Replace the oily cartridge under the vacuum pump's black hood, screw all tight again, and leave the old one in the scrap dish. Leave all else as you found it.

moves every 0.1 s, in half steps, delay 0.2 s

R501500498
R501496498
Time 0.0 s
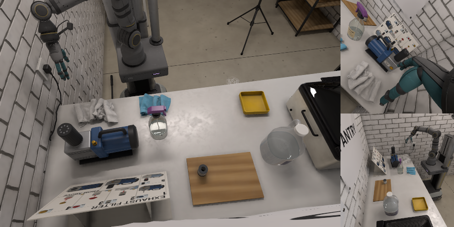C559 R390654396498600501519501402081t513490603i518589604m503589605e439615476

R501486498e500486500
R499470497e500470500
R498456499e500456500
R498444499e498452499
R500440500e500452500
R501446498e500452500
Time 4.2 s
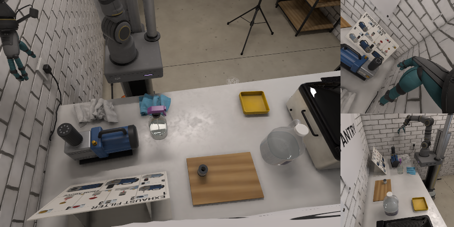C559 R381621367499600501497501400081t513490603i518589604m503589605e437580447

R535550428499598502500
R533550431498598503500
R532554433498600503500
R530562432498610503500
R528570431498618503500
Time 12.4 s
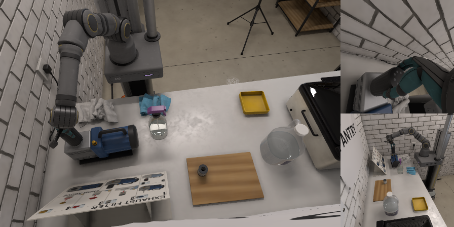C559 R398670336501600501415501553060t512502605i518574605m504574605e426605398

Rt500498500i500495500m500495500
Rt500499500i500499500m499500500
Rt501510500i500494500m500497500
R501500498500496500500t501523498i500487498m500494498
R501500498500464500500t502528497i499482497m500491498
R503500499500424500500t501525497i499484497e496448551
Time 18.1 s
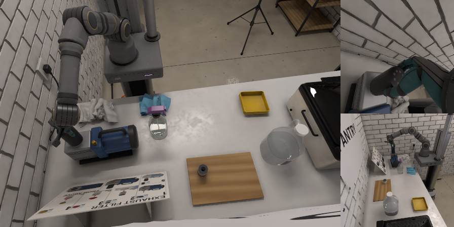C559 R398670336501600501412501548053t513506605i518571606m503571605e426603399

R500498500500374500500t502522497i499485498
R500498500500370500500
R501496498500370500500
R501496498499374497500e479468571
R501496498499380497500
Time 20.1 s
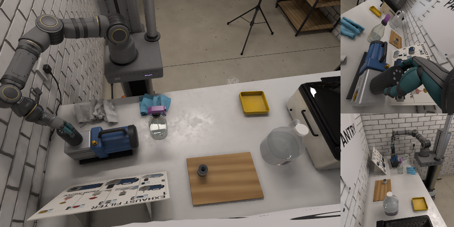C559 R400670332499600498593501464053t514506605i518572605m503571605e384624418

R500500500502572501500t500497500i500502500m500503500
R500498500500610500500t499493500i500507500m500507500
R499498502498628499500t499495500i500506500
R500498500498632499500i500504500
R501498498500632500500
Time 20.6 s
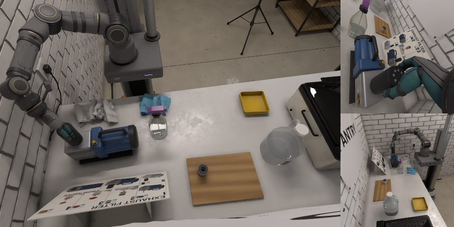C559 R399670332498600500568502427064t513501605i518577605m503576605e383619426

R499498497500626500500
R499498497497618501500
R498494496497612501500e652436461
R499490497497610501500
R499492497496614502500
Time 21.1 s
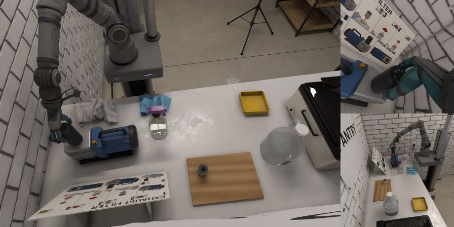C559 R398671333499600503477503403068t513499605i518579605m503579605e408590429

R499494497498620503500
R499496497498628503500
R498498499500632504500e514540425
R500500500500634504500
R500500500501634503500
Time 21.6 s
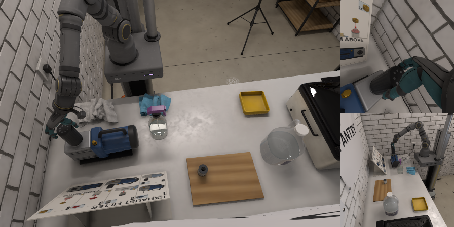C559 R397670334502600501408503460068t513499605i518579605m503579605e426588419

R501500498502626501500t500501500i500497500m500497500
R503500499502588501500t500504500i500495500m500495500
Rm500495500
Ri500495500m500495500
R499498502t500503500i500495500m500495500
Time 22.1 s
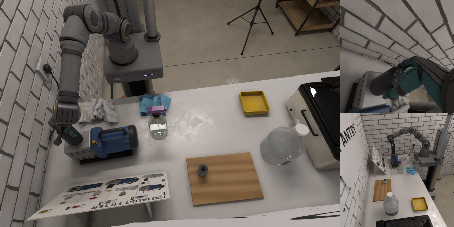C559 R398670335502600500411501546063t513501605i517576605m503576605e427602400

R498498499t500503500i500495500m500495500
Ri500495500m500495500
Rt500500499i500501500m501500500
Rt500507500i500495500m500498500
Rt501516499i500490499m500495499
Rt501522499i500485499m500492499
hold
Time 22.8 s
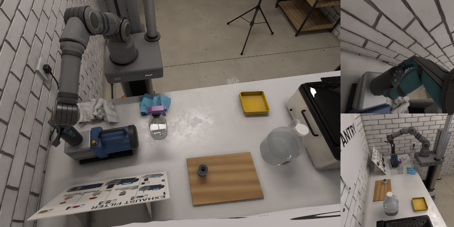C559 R398670335501600500412501548054t513505604i517571605m503571605e427603399

R500500500500476500500t502522497i500484498m501490498
R501500498500434500500t502522497
R503498499500396500500e496434571
R503498499500378500500
R501498498500374500500
R501498498500374500500
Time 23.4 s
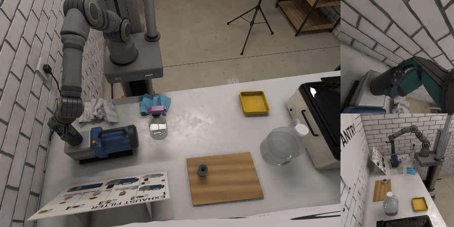C559 R397670335501600501401501516051t512506605i518570605m503570605e427596406

R501496498500376500500
R501498498500380500500
R501498498498390499500e451494545
R501498498498402499500
R500498500499410497500
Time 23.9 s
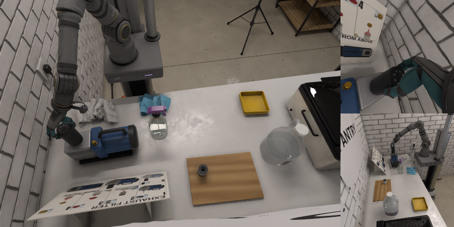C559 R397670333500600503432502426051t513506605i518570605m504570605e425586422

R500496500499414497500
R500496500499412497500
R499498502499406497500
R499498502499396497500
R499500502499386497500
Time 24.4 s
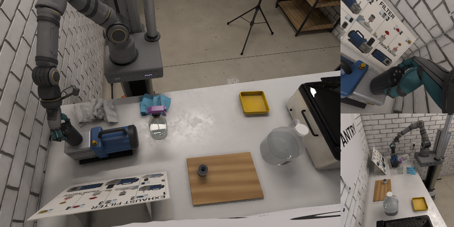C559 R398670332498600502499502400051t513506605i518570605m503569605e404592431

R499500502498380499500e428626453
R500500500500376500500
R500494500500398500500
R503484499500438500500
R503464499
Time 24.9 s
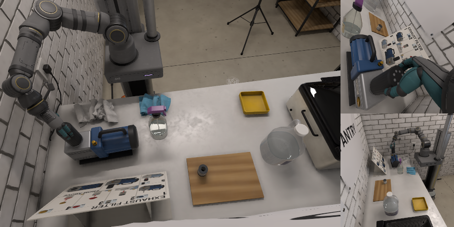C559 R400669332498600499577501436051t513506605i518570605m504569605e383618426

R502444501
R502424501
R503408499
R503410499
R503426499
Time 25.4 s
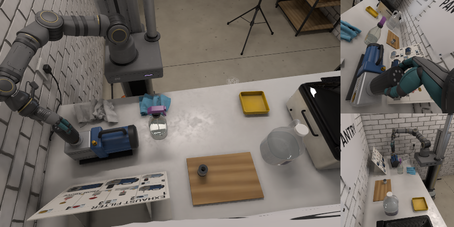C559 R400660333499600499591501459051t513506605i519570605m504569605e386620419

R503452499
R503476499
Rt502523497i498484498m500491499
hold
hold
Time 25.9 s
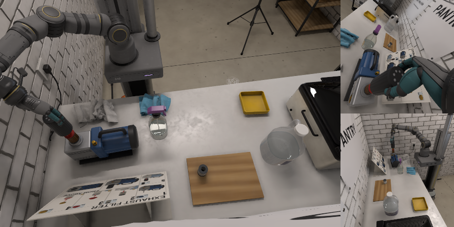C559 R401646333498600499591501459051t513506605i519570605m504569605e389615417

R528498495501502498500e498500499
R559496490503504499500e505492503
R600494484502506501500e512482500
R625492480500506500500
R639492476500506500500
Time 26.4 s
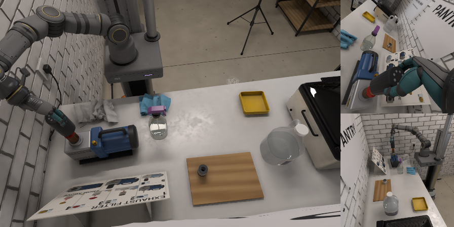C559 R405645332499600499591501458051t514506605i517570605m503569605e390614417

R641494476500508500500
R643496477500508500500
R645498480498508499500
R644496482498508499500t500523497
R644498482498508499500e553486464
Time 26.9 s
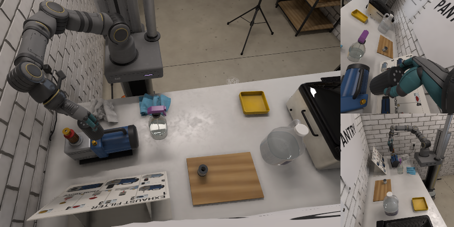C559 R435644326498600500588502453051t514506605i517570605m503569605e397608413

R645502485498508499500
R648510489498508499500
R646520499498508499500
R644530507500508500500
R639540520500508500500
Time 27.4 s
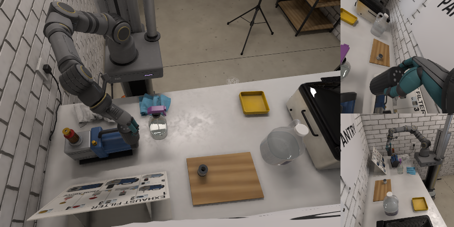C559 R468645323498600500585501448051t514506605i517569605m503569605e410605405

R634548532498510499500t499523497i500485498
R623558543498510499500e556490491
R613566552498508499500
R609574559498508499500
R608578560498508499500
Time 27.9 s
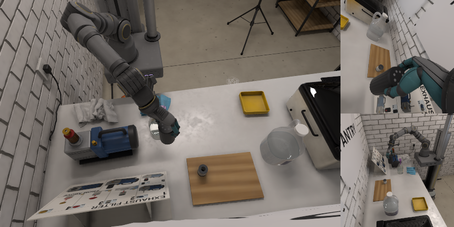C559 R500654327498600500581502442051t513506605i518569605m503569605e425602401

R606578564500508500500
R605578563500508500500
R603578562500508500500
R605578558498508499500
R609576559498508499500
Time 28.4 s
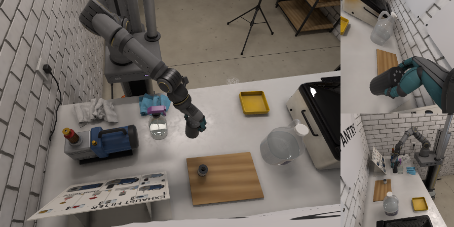C559 R524672341498600500578502437051t512506605i518569605m503569605e442600400

R611576560498508499500
R610576557498508499500e607548518
R603578553498506499500
R578578541498506499500
R548572528498506499500
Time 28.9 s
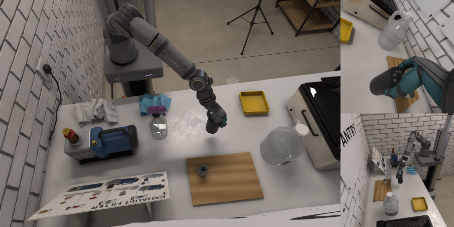C559 R549690354498600500574501433051t512506605i518569605m503569605e466607403

R520558514
R504540505
R497522501
R497508498500498500500t501517499i499488499m501493499
Rt500506500i500496500m500498500
